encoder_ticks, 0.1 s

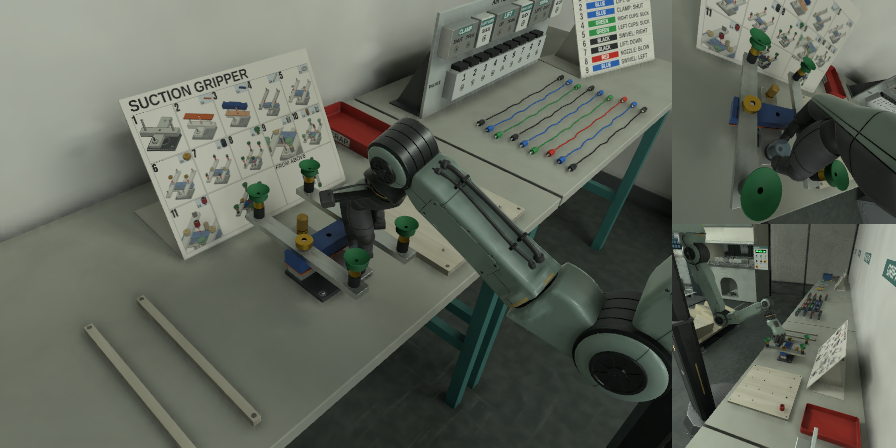R joints 58 9 109 -20 -95 33, 304 -449 85, -3 13 -99, -12 -99 -12, 13, tips 19 33 148, 21 78 150, 8 53 79, -13 50 70. Torso joints 749. Base. Camera 611 143 669, -32 -71 -62, -93 36 6
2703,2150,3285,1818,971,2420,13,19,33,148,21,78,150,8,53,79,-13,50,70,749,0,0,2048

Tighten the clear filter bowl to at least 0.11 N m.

2665,2186,3237,1724,883,2632,0,21,43,146,22,67,147,8,54,77,-14,51,68,749,0,0,2048
